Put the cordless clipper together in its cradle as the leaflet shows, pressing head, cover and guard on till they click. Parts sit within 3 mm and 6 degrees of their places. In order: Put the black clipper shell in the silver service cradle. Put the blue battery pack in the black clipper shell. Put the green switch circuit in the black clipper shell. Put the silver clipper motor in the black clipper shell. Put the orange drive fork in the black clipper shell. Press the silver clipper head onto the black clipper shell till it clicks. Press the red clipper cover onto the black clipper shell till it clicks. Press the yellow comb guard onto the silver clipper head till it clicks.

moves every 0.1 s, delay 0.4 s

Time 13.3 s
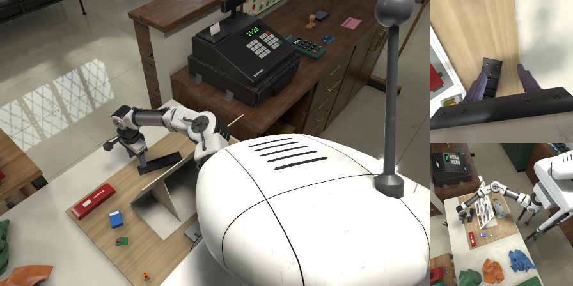C548 R420738433500600500424500565062e492648389

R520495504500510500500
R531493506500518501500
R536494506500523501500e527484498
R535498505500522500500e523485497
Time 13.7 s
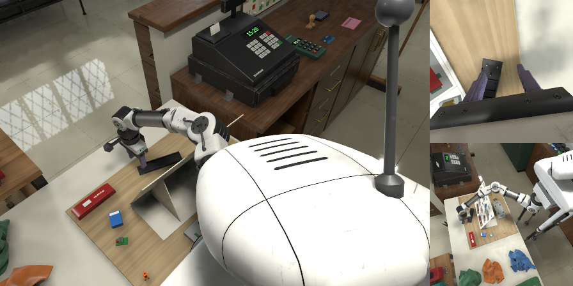C548 R420739433500600500424500565062e492648389

R527501503500518499500e517493498
R516505502500511500500
R506507501500505500500
R501506500
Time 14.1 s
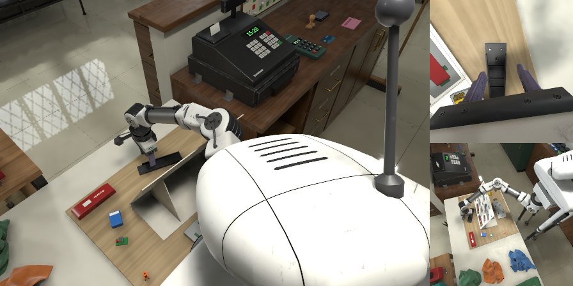C548 R432736436499600500442499581062e502643389

R499502500
hold
hold
R500504500
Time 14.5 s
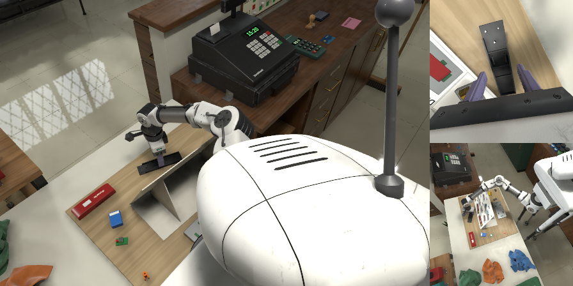C548 R440738437500600500458500591062e507643388

R500508500
R500510500
R500509500
R500508499
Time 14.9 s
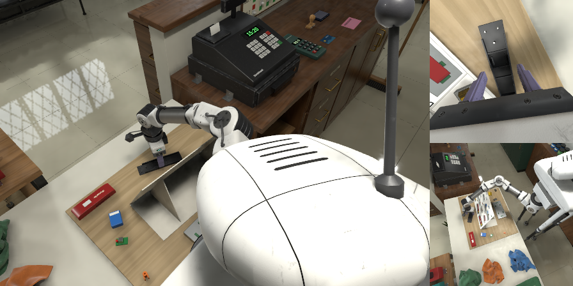C548 R440739437500600500457500591062e507643388

R500508499
R500507500
R501506500
hold
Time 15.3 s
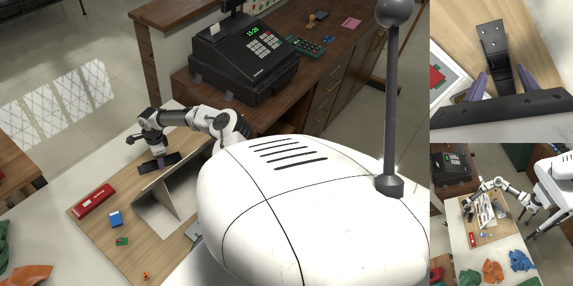C548 R440743437500600500457500590062e506645389

R500501500
R500500500500500500460
R500500500500500500460
R500500500500500500460
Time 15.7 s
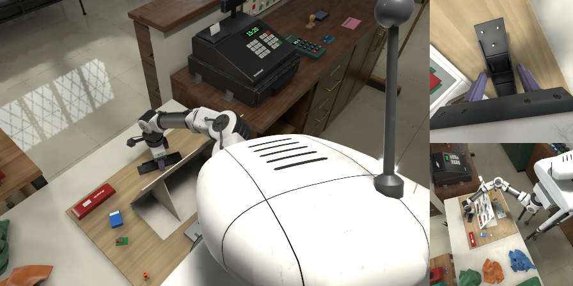C548 R440745437500600500457500590062e506647389

hold
R500500500500500500460
R500500500500500500490
R500500500500500500490
R500500500500500500490
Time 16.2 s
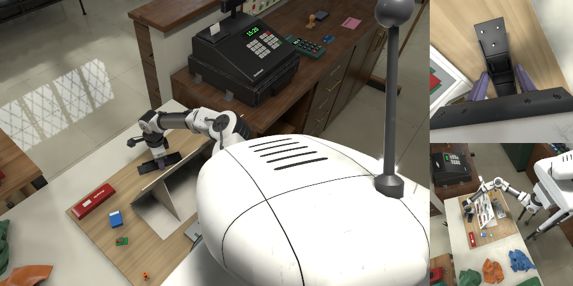C548 R440745437500600500457500590045e506647389

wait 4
R500493500
R500485500e502489498
R501477500e502483497
R502472500
R501475500
R500482500
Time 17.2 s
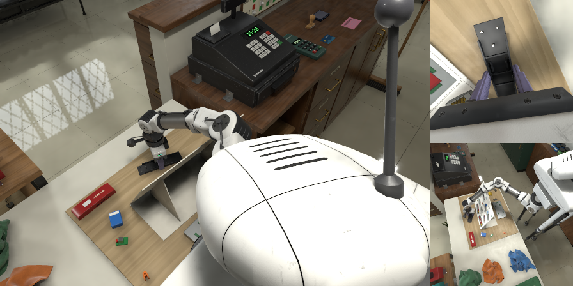C548 R440744437500600500457500590045e506645389

R499491500
hold
hold
hold
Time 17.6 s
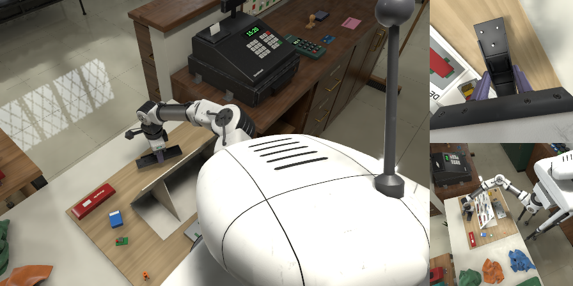C548 R440733437500600501457499591045e508639387

R500492500500493500500
R500482500500486500500
R500474499500479500500e504487496
R499469498500475500500
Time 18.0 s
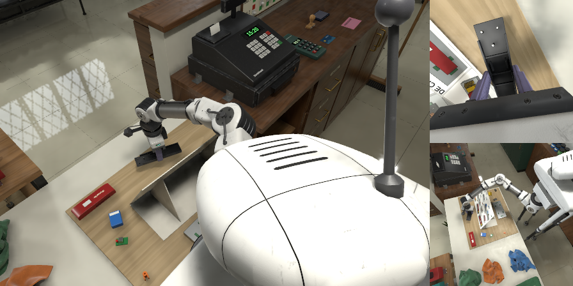C548 R440732437500600500457500590045e508639387

R498465499500472500500
R500465501500471499500
R501465501500471499500
R501465501500472500500e507498499
